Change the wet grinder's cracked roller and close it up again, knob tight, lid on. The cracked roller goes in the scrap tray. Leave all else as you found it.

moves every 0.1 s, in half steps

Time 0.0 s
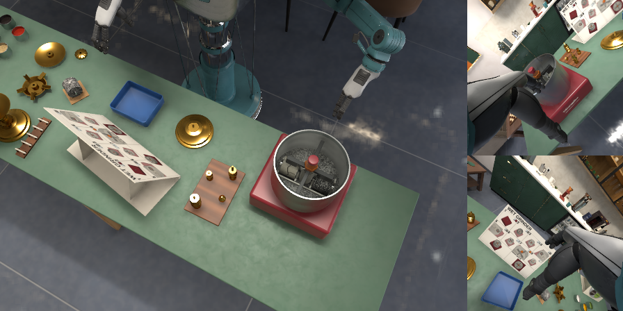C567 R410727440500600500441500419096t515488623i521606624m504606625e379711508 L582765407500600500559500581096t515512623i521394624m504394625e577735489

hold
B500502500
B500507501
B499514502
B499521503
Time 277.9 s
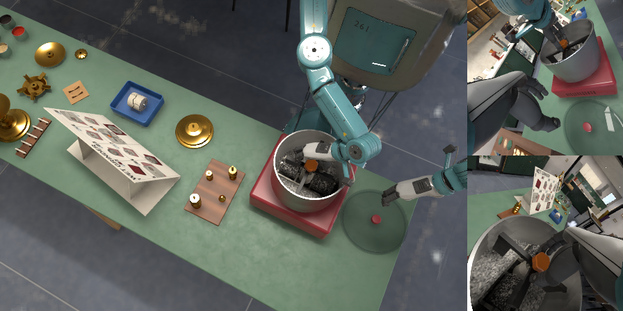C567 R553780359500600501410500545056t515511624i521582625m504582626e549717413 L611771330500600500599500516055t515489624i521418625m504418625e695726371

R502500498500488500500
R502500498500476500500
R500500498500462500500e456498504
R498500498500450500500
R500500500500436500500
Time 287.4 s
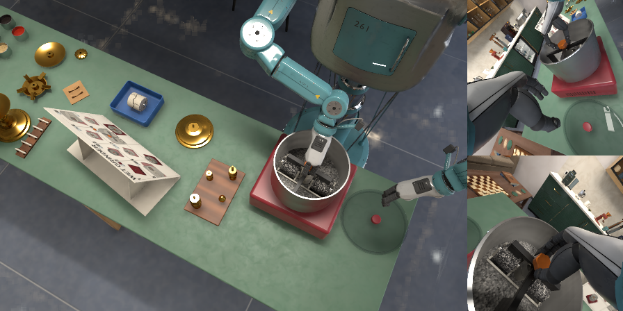C567 R554780359500600500449500414031t511522624i522566625m505570625e510715426 L611771330500600500599500516055t515489624i521418625m504418625e695726371

R496500501500534502500e523504486
R496500501500526500500t517538485
R496500501502518500500
hold
Rt519538485m500484494
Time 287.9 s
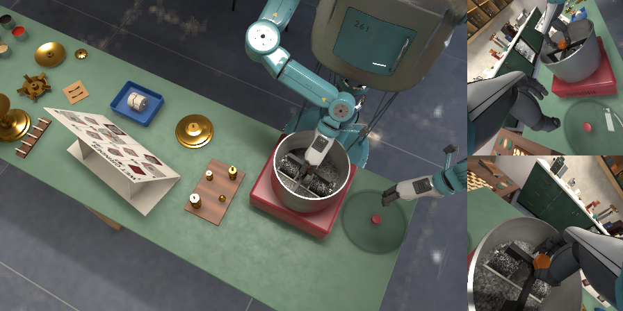C567 R554780359499600500438500422031t511522624i523566625m504570625e514716424 L611771330500600500599500516055t515489624i521418625m504418625e695726371

hold
hold
hold
hold
R496500501500506500500
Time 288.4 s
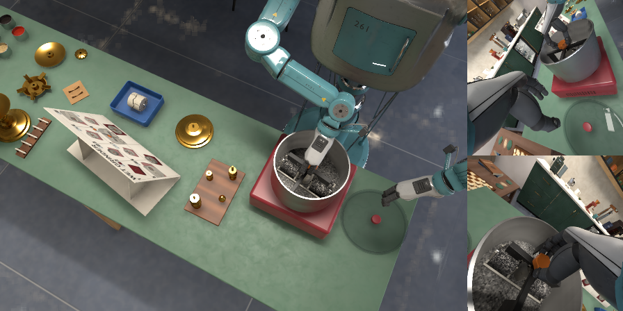C567 R554780359499600500438500422031t514522624i523566625m504569625e514716424 L611771330500600500599500516055t515489624i521418625m504418625e695726371

R498500502500512500500
R498500502500516500500
R498500502502520500500
R498500502502522500500t517539484m500485494
R495500505502522500500t503530488m501484494
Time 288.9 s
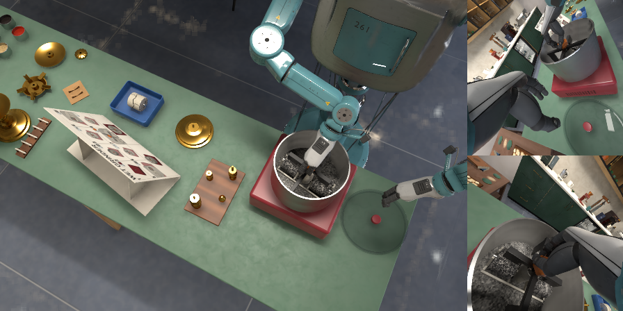C567 R553780357499600500427499431000t532550615i521560623m503565624e517717422 L611772329500600500599500516055t515489624i521418625m504418625e695726371

R500500512502520500500t489517493i499480493m501485496
R503498515502518500500t489504500m501487496
R503498515502516500500
R505500515502512500500t490506499i498481492m501485495
Rt490508497i498481491m500484494
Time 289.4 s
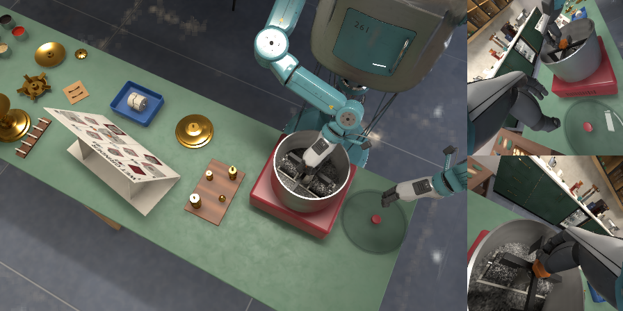C567 R552780357499600499419498442000t532554615i525555624m505563625e520718421 L611771329500600500599500516055t515489624i521418625m504418625e695726370

Ri496481491m500484494
Rt488511495i495481491m500483493
R501498504500500500500i497480491
Rt490509495m501483493
Ri498480491
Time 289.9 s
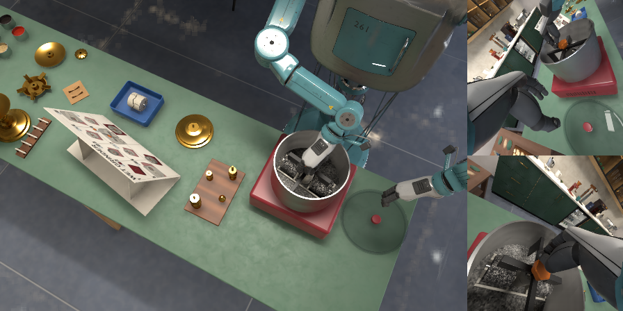C567 R552780356498600498418497442000t529555615i520555624m504559625e520718421 L611771329500600500599500516055t515489624i521418625m504418625e695726371

Rt492509494m500486494
Rt492509494i497481492m500486494
Rt489506496i494487495m500488495
Rt486501498i493494498m501491496
Rt486495501i494499500m501493497
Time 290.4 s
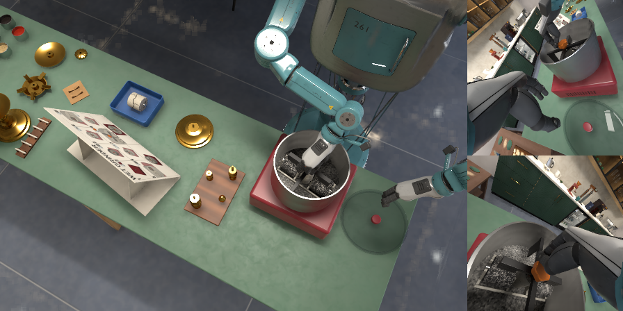C567 R552779355498600498418497442000t527552615i518553624m503558626e520718421 L611772329500600500599500516055t515489624i521418625m504418625e695726371

Rt490486504i501502502m501495498
Rt490483506i501505503m501497499
Rt491489505i501500501m501495498
Rt492503501i500488495m501490496
R507502514t494514494i499478488m501486493
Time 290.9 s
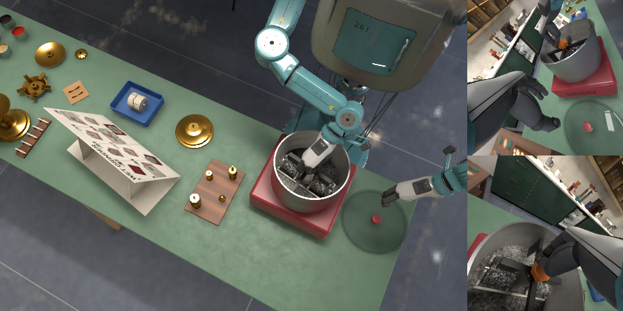C567 R552779356498600498418497443000t527549616i519554626m504558626e521718421 L611771329500600500599500516055t515489624i521418625m504418625e695726371

R504502511t494517493i499479488m501485493
R501500506m501485492
R500496502i493480489
R500490500t493517492i493479489
R502482500
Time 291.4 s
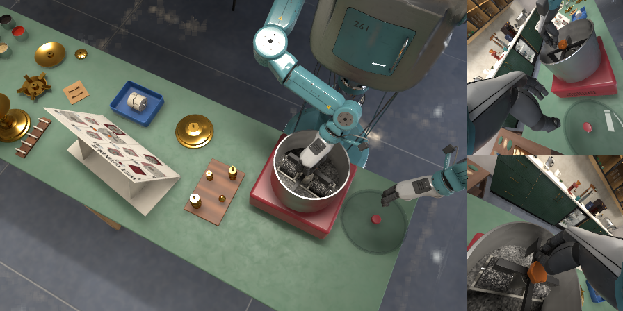C567 R550778356498600498418498443000t528551617i525556626m506552624e520717421 L611771330500600500599500516055t515489624i521418625m504418625e695726371

R505474503502496498500t493517492i494477488
R507472504t493517492m499492496
R506472501502498498500i496475488
R502472500503498496500t495517491i498474487m500499500
R500474500t490488506i501495500m499508506
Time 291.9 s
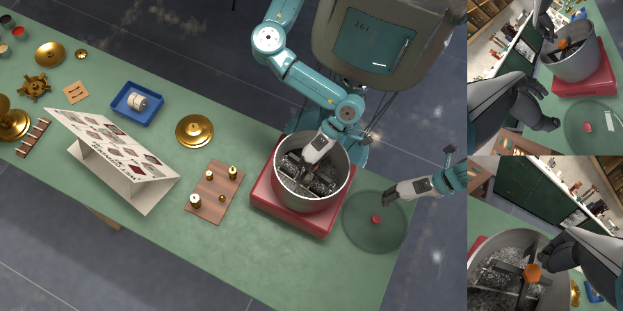C567 R551771356500600500419500441000t525553618i520557626m505543619e518714421 L611771330500600500599500516055t515489624i521418625m504418625e695726371

R500484500t490488506
R502494500502500500500t491489505
hold
R500500500t500506496i499491497m500497499
Rt502518491i498484494m501494497
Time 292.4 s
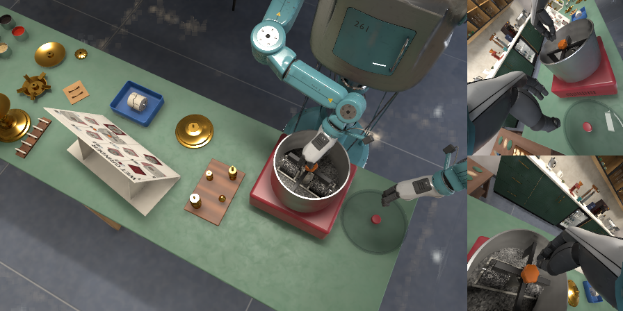C567 R551769356500600501419500441000t516542622i521552626m504549624e518713421 L611771330500600500599500516055t515489624i521418625m504418625e695726371

R493496505t501508496i499494498m500503500 L500506500500498500500
R482492511500498500500t500478504i501523503m499529505 L502514500500494500500
R466488520500496500500t500453503i502546501m499548504 L502526502500488500500
R453486531500496500500t500446500i501551498m500547501 L502534500500484500500
R439480541500494500500i500534495 L502544500500478500500
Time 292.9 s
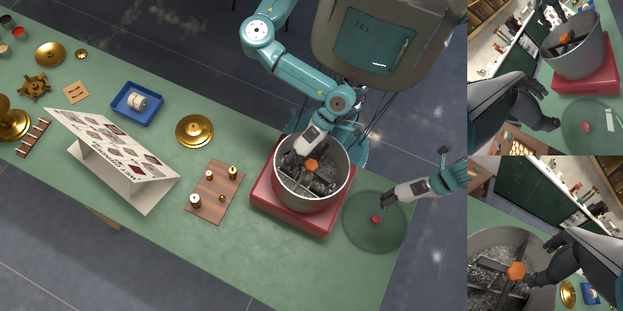C567 R543767361500600500421500439085t516497625i521598627m503596628e511712425 L612777330500600500597500525055t515489624i521418625m504418625e695728372

R430476547500494500500m501515496e426480553 L504552503500474500500
R422476552500494500500e422478564 L504558503500472500500
R421480558500492500500e427478571 L504558501500472500500
R421488562500492500500 L504558501498472500500
R420496564502492500500t500500501m500501500 L504558503498470500500
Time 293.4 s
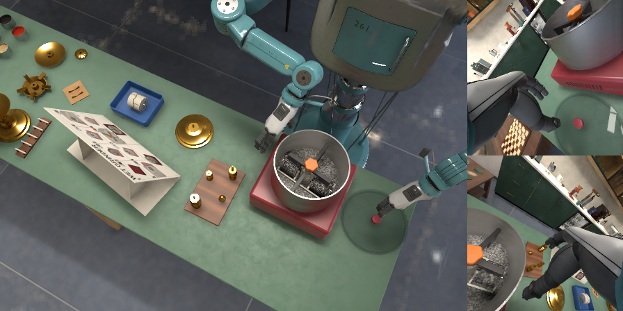C567 R523762376500600499425500434096t516487622i521606624m504606625e492707442 L613792330500600500588500548055t515489624i521418625m504418625e696734376

R420500564502494500500 L503558505500470500500
R422498562500494500500 L503558505500472500500
R422498562500492500500e456480599 L504558501498472500500
R424500565502492500500e463478603 L504560501498472500500
R424500566502492500500e473480605 L504564501500474500500
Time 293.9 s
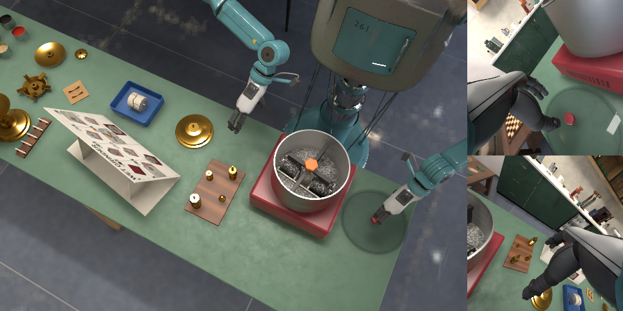C567 R503762393500600500430500429096t516488623i521606624m504607625e480704468 L614807331500600500572500569055t515489624i521418625m504418625e693743383

R426500565500494500500e481482606 L504566499500480500500
R431500558500494500500 L504566499498488500500
R441498550500494500500 L502558500
R456498538 L502548502
R468500528500498500500 L502536500500500500500
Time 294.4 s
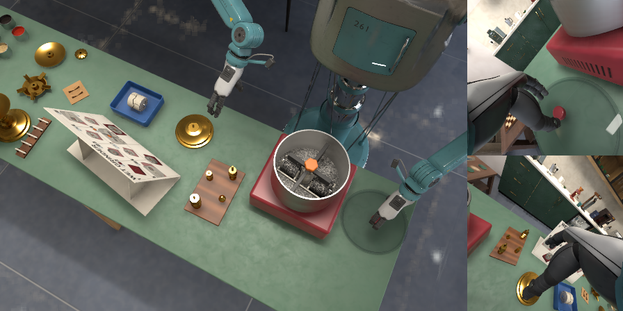C567 R489761406500600500433500426096t516488623i521606624m504607625e477700491 L614822331500600500567500574055t515489624i521418625m504418625e687750387

R478500520 L500526498
R483502513502498500500 L500516498
L500508498
hold
R500500502
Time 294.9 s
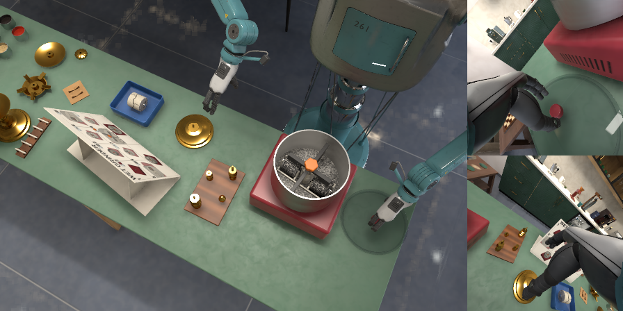C567 R486762408500600500434500425096t516488623i521606624m504607625e478699495 L615825330500600500567500574055t515489624i521418625m504418625e686751388

hold
hold
L502534500
L502562498
L502550500
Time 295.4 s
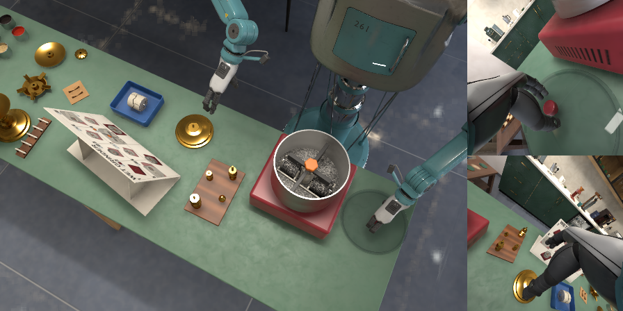C567 R486762409500600500434500425096t516488623i521606624m504607625e478699495 L615833330500600500567500574055t515489624i521418625m504418625e683753388

hold
L502502500
hold
hold
Lt500494500i500505500m500505500
hold
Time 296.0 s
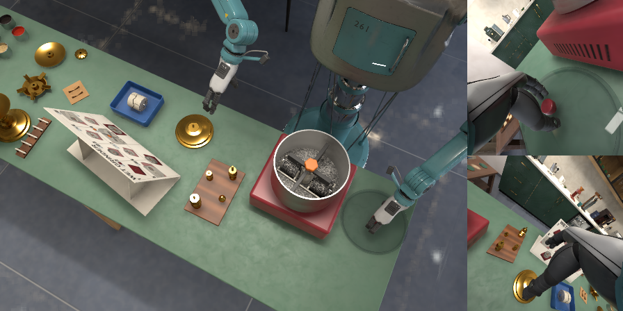C567 R486762409500600500434500425096t516488623i521606624m504607625e478699495 L615834330500600500567500574054t515488624i521418625m504419625e682753389

Li500505500
Lt500496500i500505500m500504500
Lt500496500i500505500m500504500
Li500505500m500504500
Lt500496500i500504500m500504500
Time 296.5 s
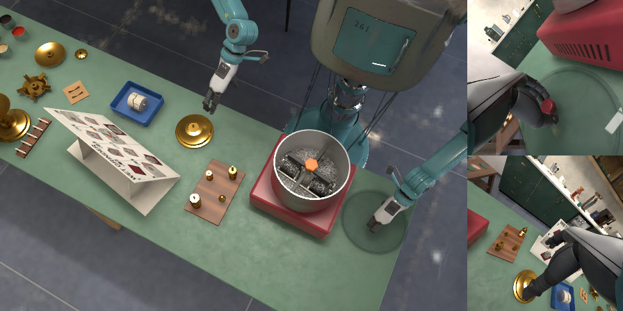C567 R486762409500600500434500425096t516488623i521606624m504607625e478699495 L615834330500600500567500574039t515480624i521427625m504426625e682753389

Lt500496500i500504500m500504500
Lt500496500i500504500m500504500
Lt500496500i500504500m500504500
Lt500496500i500504500m500504500
Lt500501500i500504500m500504500
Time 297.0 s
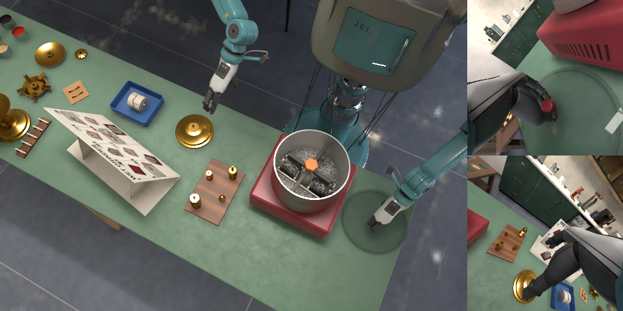C567 R486762409500600500434500425096t516488623i521606624m504607625e478699495 L615834330500600500567500574028t515476625i521433625m504432625e682753389

Lt500501500i501500500m500504501
Li500499500m500504501
Lt500498500i500501500m500499500
Lt501489498i499507499m500502499
Lt501484496i500511497m500504497
Lt501487497i500509498
Lt501485496i500510497m500505498
Lt501483495i499511496
Lt501482495i499512496
Lt501481495i499513496m501506498
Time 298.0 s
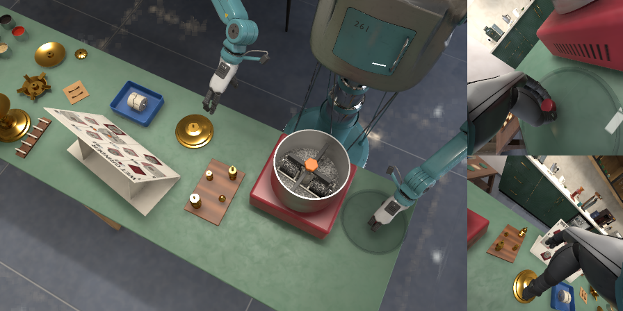C567 R486762409500600500434500425096t516488623i521606624m504607625e478699495 L615834330500600500567500574024t515474624i521435625m504435625e682753389

Lt502481495m501507498
Lt502480494i499514496
L498492500t502479494
L498482502
L500468500t502478493i499515495
L502458500
L500448500t502476492i499516494m500508497
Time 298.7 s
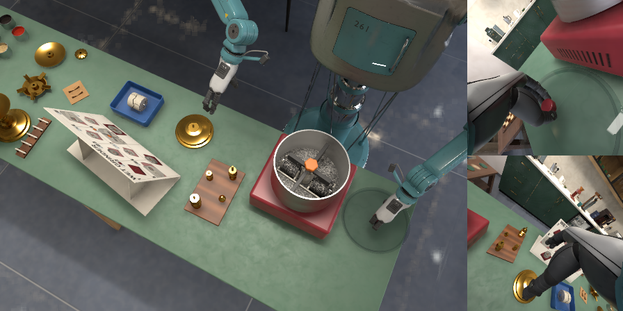C567 R486762409500600500434500425096t516488623i521606624m504607625e478699495 L615828330500600500567500574024t515474624i521435625m504435625e685752388

L500438500t502475492i499517494
L498426500
L500418500
L498414500
L498412500e525468478
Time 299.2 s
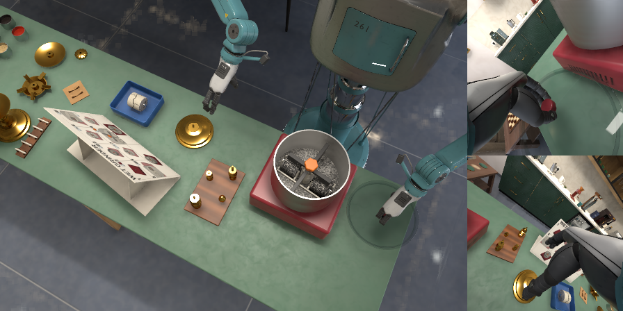C567 R486762409500600500434500425096t516488623i521606624m504607625e478699495 L615809330500600499567500574023t515474624i521435625m504436625e692746386

L498412500e521466478
L500412500e518468479
L498412500e514470480
L498414500
L496414497
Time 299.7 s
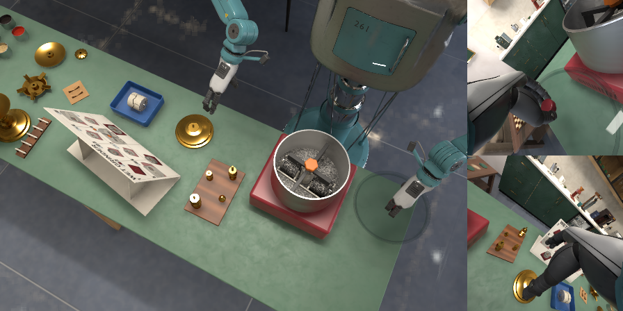C567 R486762409500600500434500425096t516488623i521606624m504607625e478699495 L614787330500600499567500574023t515474624i521435625m504436625e696738381

L498414500
L498412500
L498416502
L491424502
L482434507
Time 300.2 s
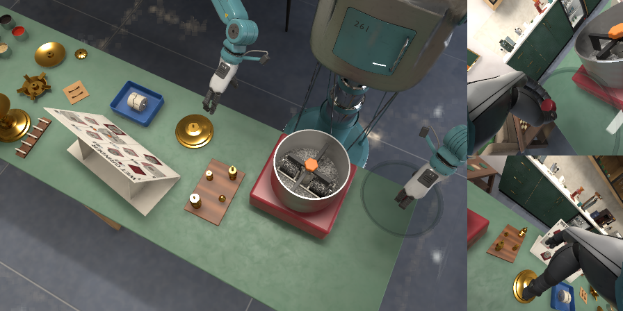C567 R486762409500600500434500425096t516488623i521606624m504607625e478699495 L614765331500600499567500574023t515474624i521435625m504436625e696732375

L467448512
L456462518
L442476525500502500500
L431486531500504500500
L426494534
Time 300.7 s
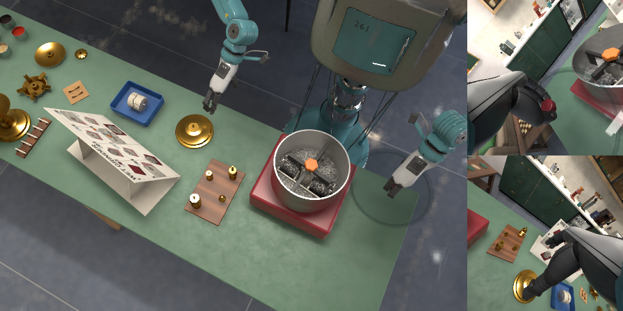C567 R486762409499600500434500425096t516488623i521606624m504607625e478699495 L601757336500600500568500573023t515474624i521435625m504436625e684734370

L424500536500502500500
L424502536
L422500534500502500500
L422500534500502500500
L422500535
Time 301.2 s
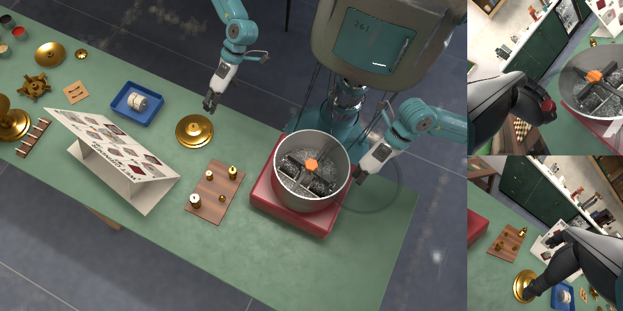C567 R486762409499600500434500425096t516488623i521606624m504607625e478699495 L581757345501600500569500572023t515474624i521435625m504436625e665738368

L419498537500502500500
L417498537500504502500
L420502535e428496504
L424506532500502500500
L437512528
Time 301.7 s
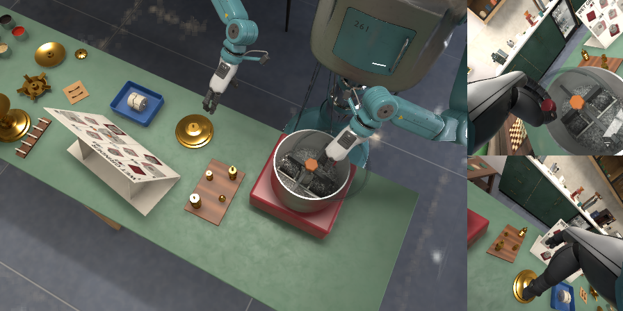C567 R486762409499600500434500425096t516488623i521606624m504607625e478699495 L561758355501600500570500571023t515474624i521435625m504436625e645738369

L452518527
L467520522
L478516516
L488512510
L493508505
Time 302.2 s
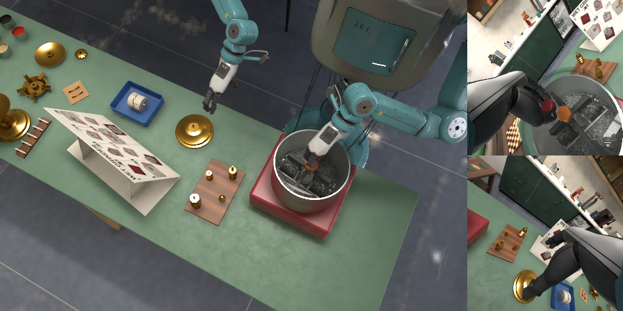C567 R486762409500600500434500425096t516488623i521606624m504607625e478699495 L553762360501600500570500571023t515474624i521435625m504436625e638740372

L496504501
hold
hold
hold
L502500500
L502504500
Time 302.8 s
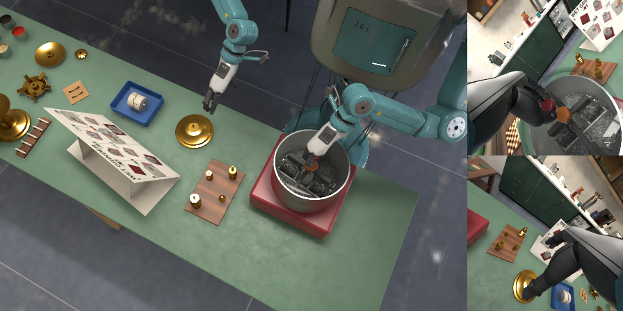C567 R486762409500600500434500425096t516488623i521606624m504607625e478699495 L552763360500600500571500571023t515474624i521435625m504436625e638740373

L502508500
L504512501
L504516501
L502518500
L500518500
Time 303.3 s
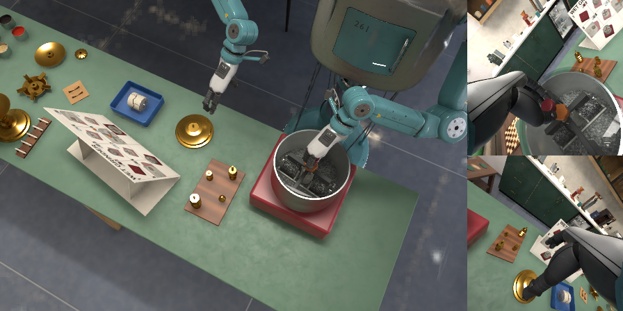C567 R486762409500600500434500425096t516488623i521606624m504607625e478699495 L553767360500600500571500571023t515474624i521435625m504436625e639741373

L500520500
L500518500
L500514500
L500508500
L500504500
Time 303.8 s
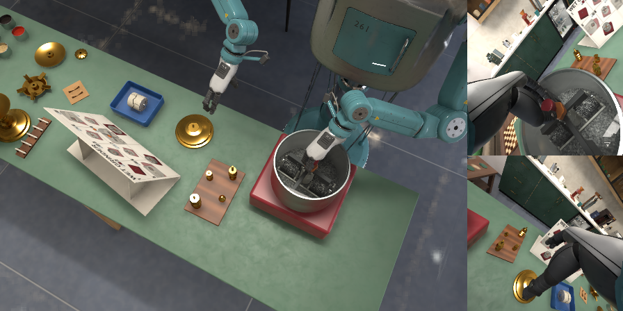C567 R486762409500600500434500425096t516488623i521606624m504607625e478699495 L553771360501600500571500571023t515474624i521435625m504436625e640743375

L500502500
hold
Li500518494m501507498
hold
hold
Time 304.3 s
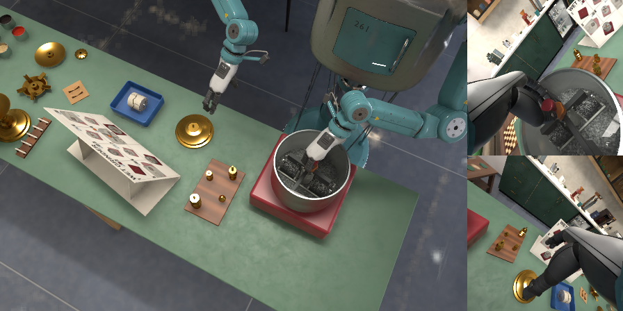C567 R486762409500600500434500425096t516488623i521606624m504607625e478699495 L553771360501600500571500571023t515474624i522436625m504436625e640743375

hold
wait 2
L500502500
L500504500
hold
hold
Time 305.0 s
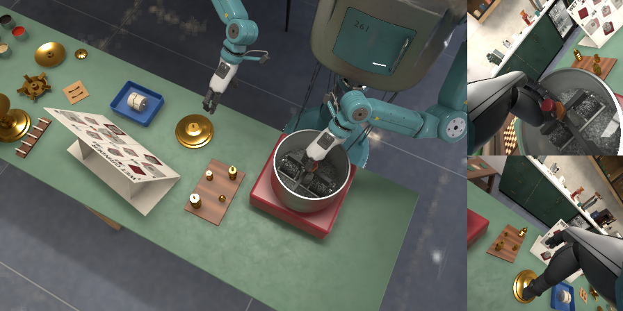C567 R486762409500600500434500425096t516488623i521606624m504607625e478699495 L553771360500600500571500571026t515476624i522435626m504435626e640743375

L500504500t501487497i499509498m500504499
Lt500501500i500501500m500501500
Li500499500m500499500
Lt500501500i500498500m500498500
Lt500501500i500498500m500497500
Lt500502500i500497500m500497500
Lt500508500i500491500m500491500
Lt501512500i499486500m500486500
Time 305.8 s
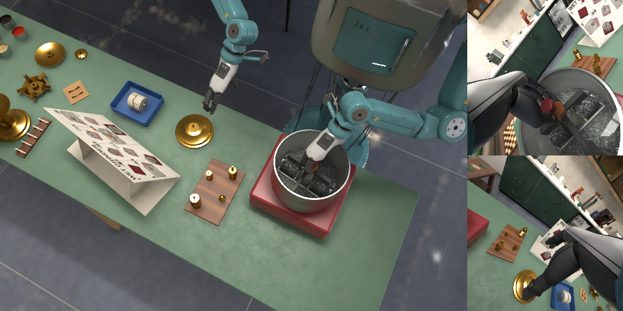C567 R486762409500600500434500425096t516488623i521606624m504607625e478699495 L553772360501600500571500571038t514481624i522428626m504428626e640743375

Lt501512500i499485500m500485500
hold
hold
Lt500501500
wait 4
L500488500
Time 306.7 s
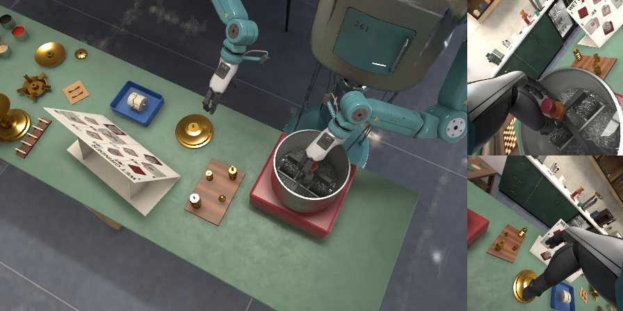C567 R486762409500600500434500425096t516488623i521606624m504607625e478699495 L553772360501600500571500571060t515491624i521415626m504416626e640743375

L500472500
L500452500
L504438501
L515432499
L530436492500498500500e511474476
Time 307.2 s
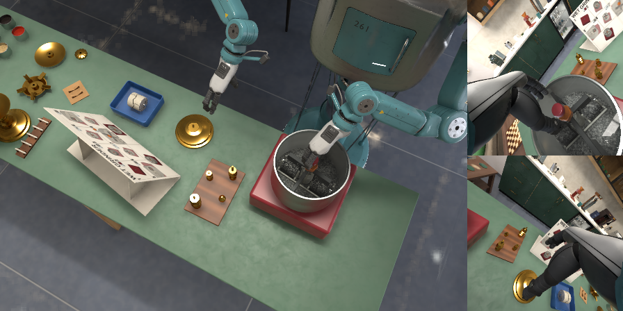C567 R486762409500600500434500425096t516488623i521606624m504607625e478699495 L554759360500600500571500571060t515491624i521415626m504416626e639739372

L556456483500496500500
L579474473500492500500
L592488469500492498500
L596490470500492498500
L597490472500492498500
